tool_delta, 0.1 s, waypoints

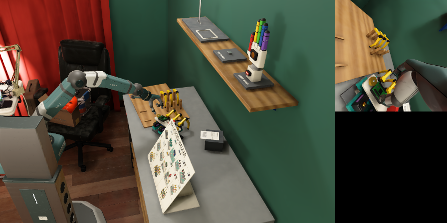R -55 1090 1550, 30 94 -15, 65 -9 75, 34, tips 15 13 124, 16 81 125, 6 43 74. Base. Camera 1258, 0 58 81, 100 0 0

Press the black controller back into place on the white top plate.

R481505508504508512499t500501500i500500500m500500499 B499500500
